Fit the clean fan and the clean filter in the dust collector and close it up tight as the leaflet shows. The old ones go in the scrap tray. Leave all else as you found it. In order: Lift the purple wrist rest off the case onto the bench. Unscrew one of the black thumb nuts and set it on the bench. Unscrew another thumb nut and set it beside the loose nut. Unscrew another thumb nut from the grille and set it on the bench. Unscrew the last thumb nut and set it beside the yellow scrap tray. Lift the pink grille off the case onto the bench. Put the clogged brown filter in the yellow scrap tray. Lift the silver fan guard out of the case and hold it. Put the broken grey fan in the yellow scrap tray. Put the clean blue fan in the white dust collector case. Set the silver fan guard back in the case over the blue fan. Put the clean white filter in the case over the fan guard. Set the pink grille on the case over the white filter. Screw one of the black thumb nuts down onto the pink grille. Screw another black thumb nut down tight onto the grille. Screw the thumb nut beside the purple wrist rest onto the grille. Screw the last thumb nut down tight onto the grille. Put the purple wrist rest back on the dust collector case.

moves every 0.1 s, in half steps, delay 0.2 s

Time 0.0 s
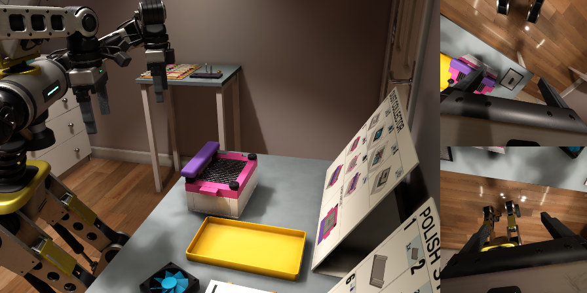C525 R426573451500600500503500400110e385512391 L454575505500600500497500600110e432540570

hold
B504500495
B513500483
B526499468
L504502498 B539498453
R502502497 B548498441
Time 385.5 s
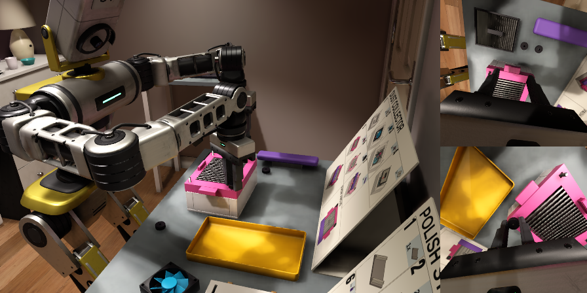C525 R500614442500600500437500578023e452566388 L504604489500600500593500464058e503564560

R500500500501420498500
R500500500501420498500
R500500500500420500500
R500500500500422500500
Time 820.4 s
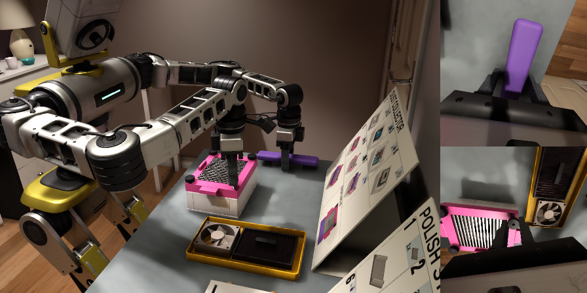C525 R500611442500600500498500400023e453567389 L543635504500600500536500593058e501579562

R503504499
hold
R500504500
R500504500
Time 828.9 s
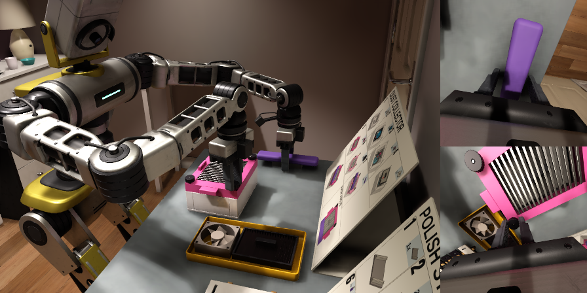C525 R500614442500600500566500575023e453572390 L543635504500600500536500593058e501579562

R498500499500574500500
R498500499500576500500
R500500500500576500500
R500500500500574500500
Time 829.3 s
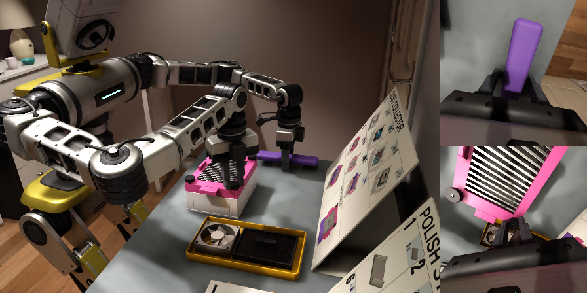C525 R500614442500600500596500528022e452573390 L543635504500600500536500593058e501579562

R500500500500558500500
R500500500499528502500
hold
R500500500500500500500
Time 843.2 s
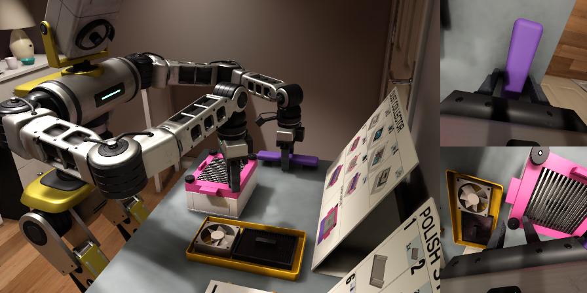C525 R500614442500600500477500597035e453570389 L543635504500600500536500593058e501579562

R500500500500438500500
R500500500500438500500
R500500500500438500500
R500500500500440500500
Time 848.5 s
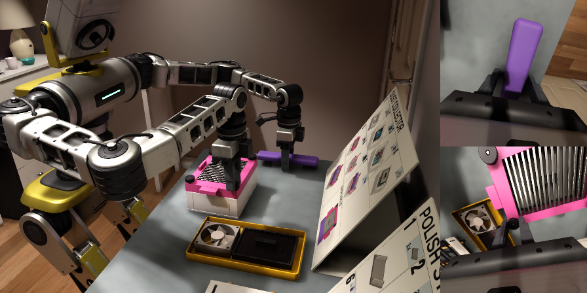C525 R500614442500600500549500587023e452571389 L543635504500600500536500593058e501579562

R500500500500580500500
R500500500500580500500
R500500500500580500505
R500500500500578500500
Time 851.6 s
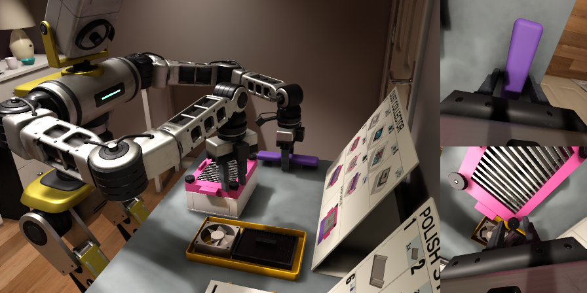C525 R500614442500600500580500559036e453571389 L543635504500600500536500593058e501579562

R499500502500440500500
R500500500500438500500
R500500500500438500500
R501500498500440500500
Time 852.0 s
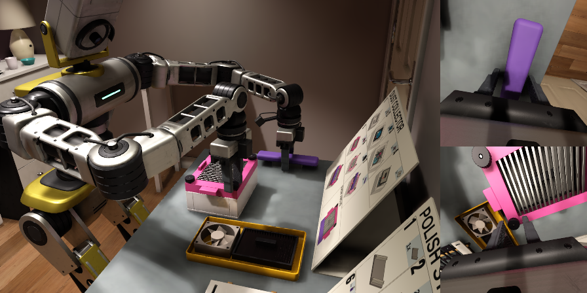C525 R500614442500600500545500589036e453570389 L543635504500600500536500593058e501579562

R500500500502440501500
R500500500502438501500
R500500500500438500500
R500500500500438500500
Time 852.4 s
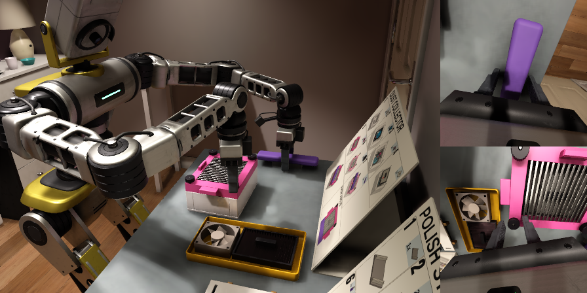C525 R500614442499600500501500600036e453570389 L543635504500600500536500593058e501579562

R500500500500438500500
R501500498500440500500
R500500500500440500500
R500500500500438500500
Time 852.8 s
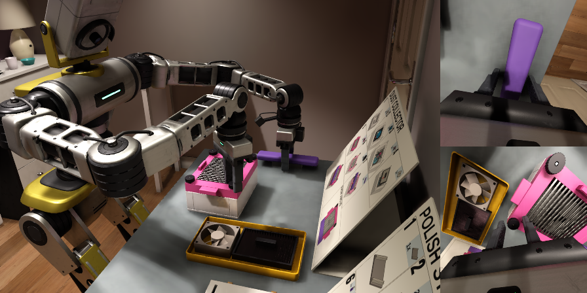C525 R500614442499600500455500589036e453569389 L543635504500600500536500593058e501579562

R500500500500438500500
R500500500500440500500
R500500500500440500500
R499500502500438500500
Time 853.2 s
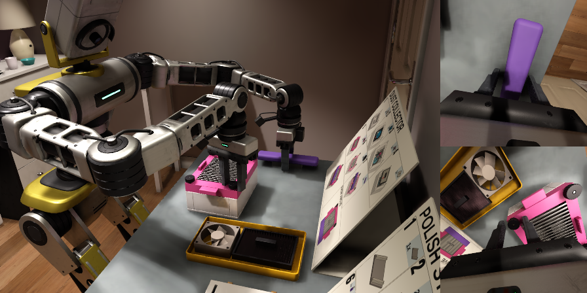C525 R500614442499600499420500560036e453569389 L543635504500600500536500593058e501579562

R500500500500452500500
R500500500502478501500
hold
R500500500500500500500
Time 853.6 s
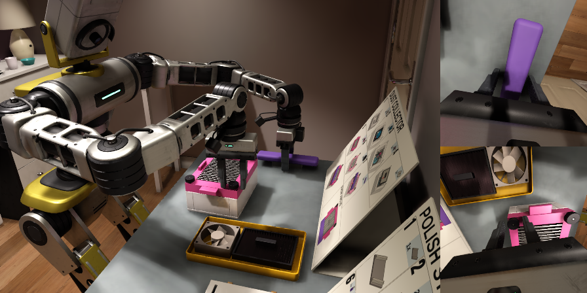C525 R500614442500600499402500522036e453568389 L543635504500600500536500593058e501579562

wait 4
R500500500500500500496
hold
hold
R500500500500500500496
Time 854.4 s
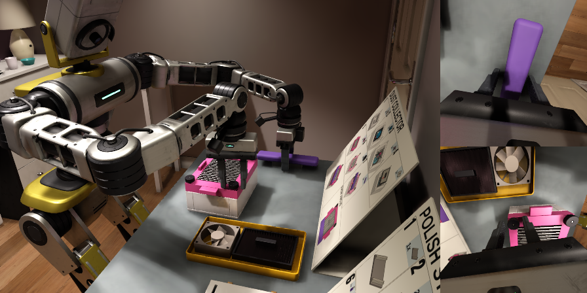C525 R500614442500600500402500519036e453568389 L543635504500600500536500593058e501579562

hold
R500500500500500500496
hold
R500500500500500500496
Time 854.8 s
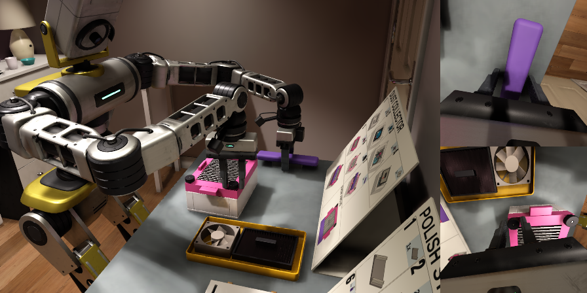C525 R500614442500600500402500519028e453568389 L543635504500600500536500593058e501579562

hold
R500500500500500500496
hold
R500500500500500500496
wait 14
R500500500500518500500
R500500500500550500500
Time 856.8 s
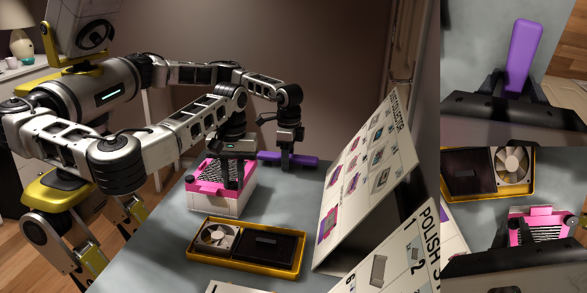C525 R500614442500600500402500519022e453568389 L543635504500600500536500593058e501579562

R500500500500572500500
R500500500500578500500
R500500500500578500500
R500500500500578500500
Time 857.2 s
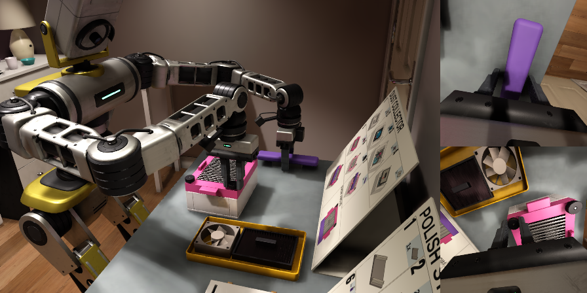C525 R500614442500600500413500549022e453569389 L543635504500600500536500593058e501579562

R500500500500580500500
R500500500500580500500
R500500500500580500500
R500500500500580500500
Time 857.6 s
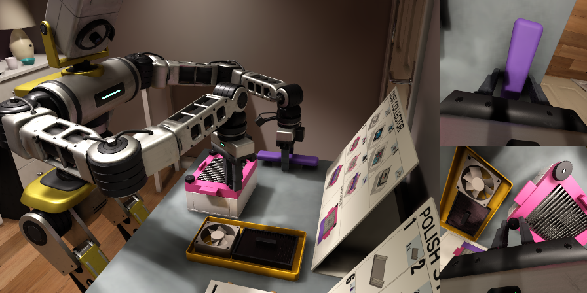C525 R500614442499600500456500590022e452569389 L543635504500600500536500593058e501579562

R500500500500578500500
R500500500500578500500
R500500500500580500500
R500500500500580500500
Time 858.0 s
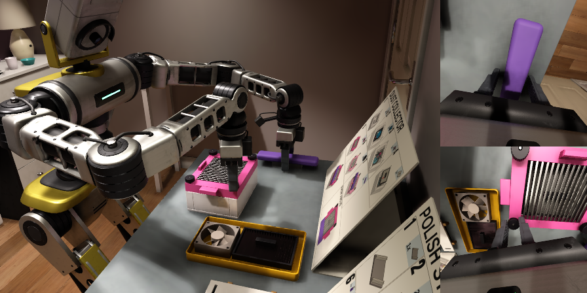C525 R500614442500600500514500599022e452570389 L543635504500600500536500593058e501579562

R500500500500578500500
R500500500500578500500
R500500500500580500500
R500500500499580502500
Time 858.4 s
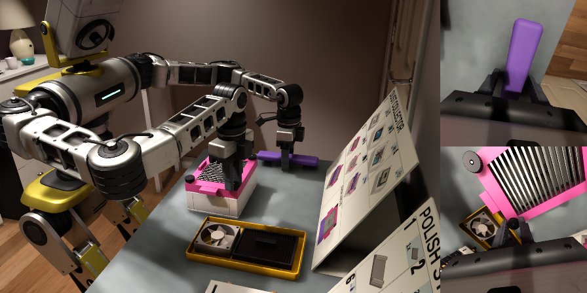C525 R500614442500600500567500574022e452571389 L543635504500600500536500593058e501579562

R500500500499580502500
R500500500500580500500
R500500500500578500500
R500500500500560500500
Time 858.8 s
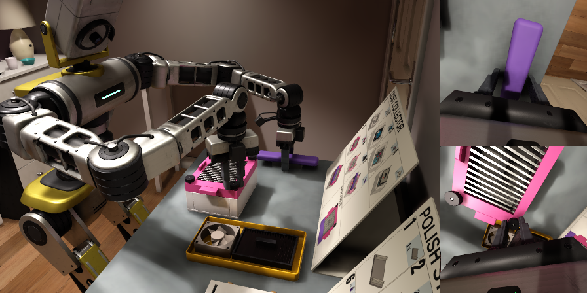C525 R500614442500600500597500523022e452571389 L543635504500600500536500593058e501579562

R500500500500530500500
hold
hold
R500500500500500500515
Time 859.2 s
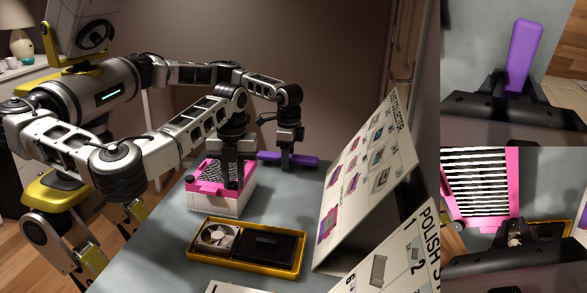C525 R500614442500600500598500481022e452572389 L543635504500600500536500593058e501579562

R500500500500500500513
hold
hold
hold
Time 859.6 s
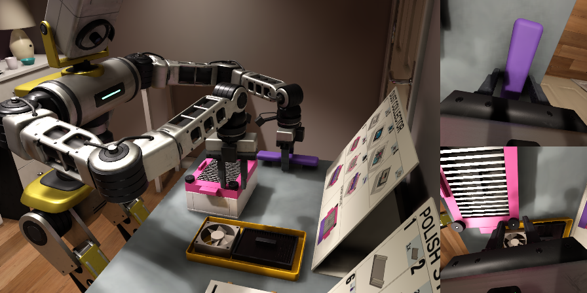C525 R500614442500600500598500480035e452572389 L543635504500600500536500593058e501579562

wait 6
R500500500500486500500
R500500500500462500500
R500500500500444500500
R500500500500438500500
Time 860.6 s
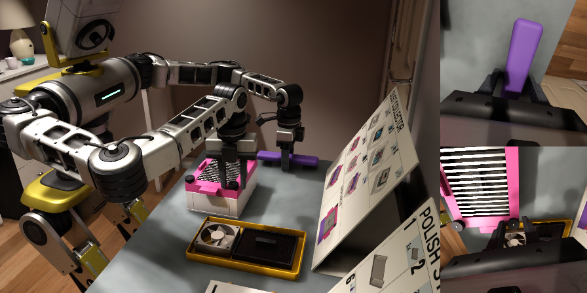C525 R500614442500600500599500485035e452572389 L543635504500600500536500593058e501579562

R500500500500438500500
R500500500500440500500
R500500500500440500500
R500500500500438500500
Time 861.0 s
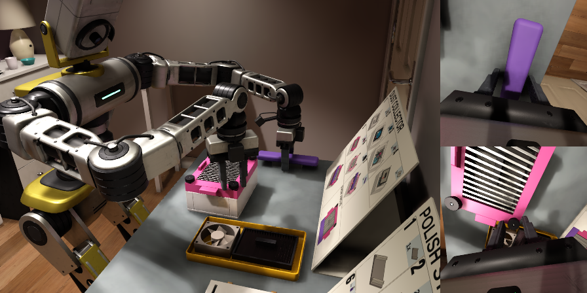C525 R500615442500600500596500528035e452571389 L543635504500600500536500593058e501579562

R500498500500438500500
R500500500500440500500
R500500500500440500500
R501500498500438500500
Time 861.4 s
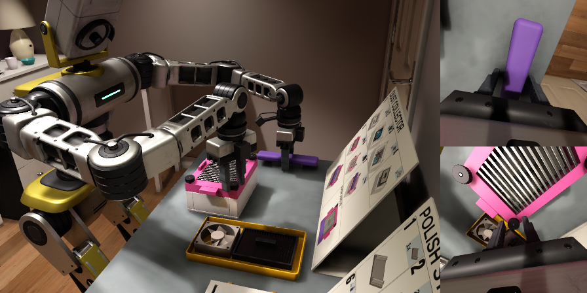C525 R500614442499600500573500568035e453570389 L543635504500600500536500593058e501579562

R501500498500438500500
R500500500502438501500
R499500502502438501500
R500500500500440500500
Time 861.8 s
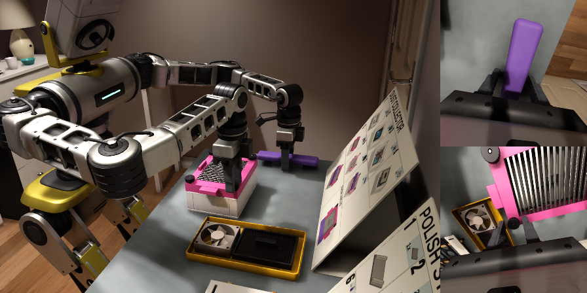C525 R500614442499600500535500594035e453570389 L543635504500600500536500593058e501579562

R500500500500440500500
R500500500500438500500
R500500500500438500500
R500500500500438500500
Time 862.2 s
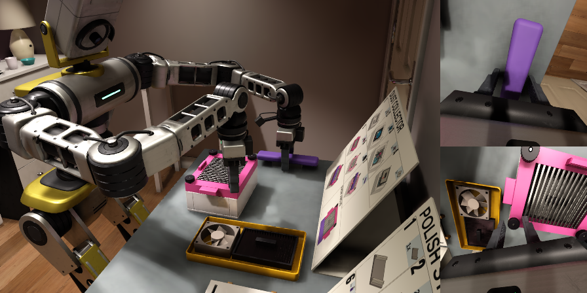C525 R500614442499600500495500600035e453569389 L543635504500600500536500593058e501579562

R500500500500440500500
R500500500500440500500
R500500500500438500500
R500500500500438500500
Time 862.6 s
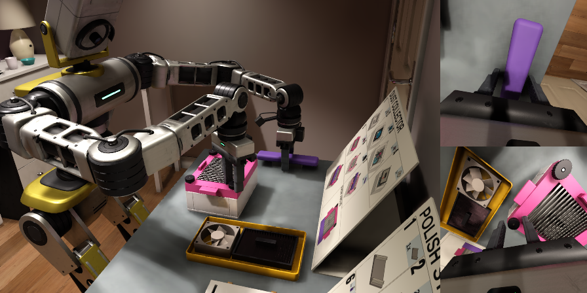C525 R500614442499600499446500584035e453569389 L543635504500600500536500593058e501579562

R500500500500438500500
R500500500502440501500
R500500500502440501500
R500500500500452500500
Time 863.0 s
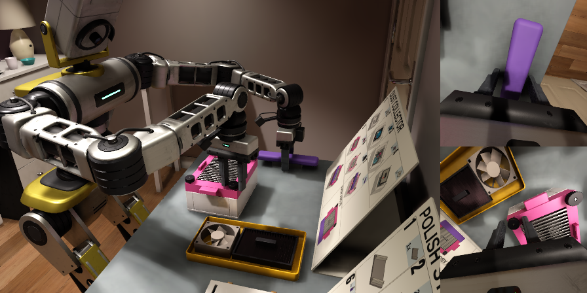C525 R500614442500600499413500550035e453568389 L543635504500600500536500593058e501579562

hold
R500500500500494500500
hold
hold
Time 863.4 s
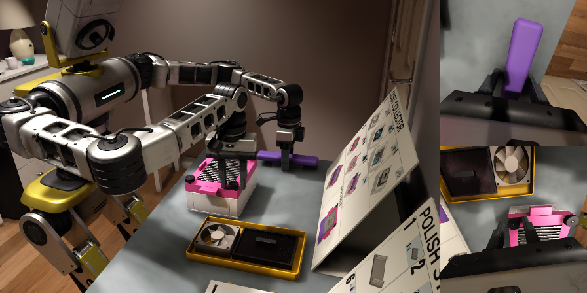C525 R500614442499600499402500520035e453568389 L543635504500600500536500593058e501579562

hold
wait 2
R500500500500500500496
hold
R500500500500500500496
